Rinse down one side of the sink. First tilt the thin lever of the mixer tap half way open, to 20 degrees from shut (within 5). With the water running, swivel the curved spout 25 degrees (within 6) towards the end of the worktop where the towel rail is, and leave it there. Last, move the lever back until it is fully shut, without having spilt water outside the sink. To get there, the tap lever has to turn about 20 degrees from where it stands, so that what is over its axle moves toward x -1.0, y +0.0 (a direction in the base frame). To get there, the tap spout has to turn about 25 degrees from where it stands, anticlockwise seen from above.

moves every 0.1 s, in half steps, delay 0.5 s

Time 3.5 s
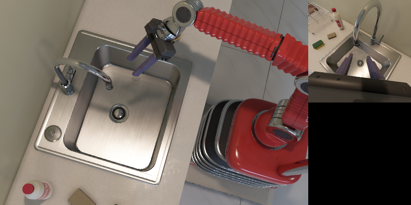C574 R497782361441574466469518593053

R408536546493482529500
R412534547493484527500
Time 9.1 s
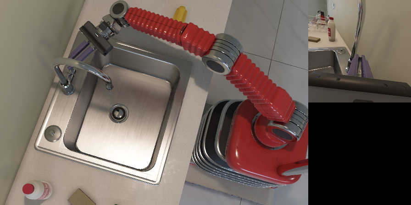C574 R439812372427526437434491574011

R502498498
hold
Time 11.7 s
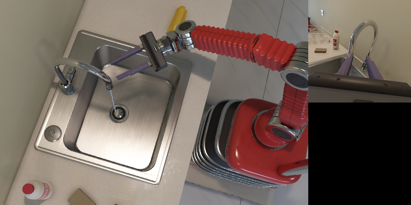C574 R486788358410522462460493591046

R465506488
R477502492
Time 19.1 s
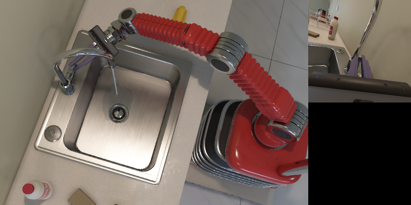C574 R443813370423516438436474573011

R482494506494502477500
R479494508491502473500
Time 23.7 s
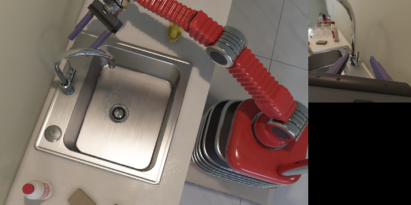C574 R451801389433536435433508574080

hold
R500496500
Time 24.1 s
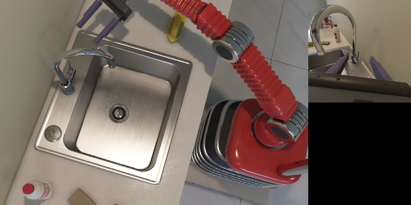C574 R458793395433536435433508574080

hold
hold
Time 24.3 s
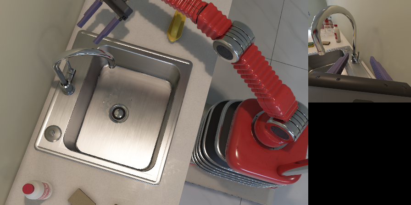C574 R458793395433536435433509574080

hold
hold
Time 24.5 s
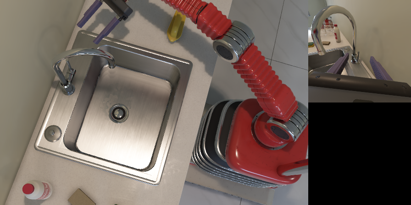C574 R458793395433536435433509574080

hold
hold
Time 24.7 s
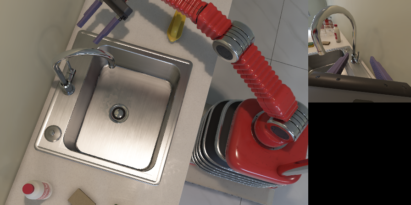C574 R458793395433536435433509574080

hold
hold
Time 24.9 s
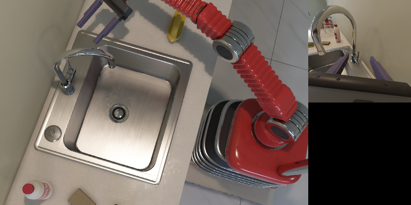C574 R458793395433536435433509574080

hold
hold
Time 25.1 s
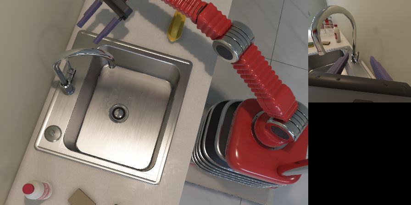C574 R458793395433536435433509574080

hold
hold
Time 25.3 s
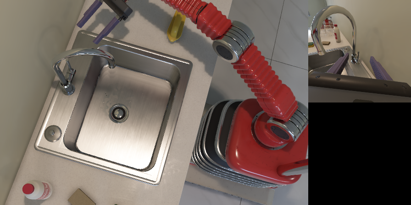C574 R458793395433536435433509574080

hold
hold
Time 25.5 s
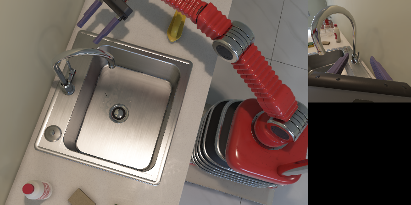C574 R458793395433536435433509574080

done
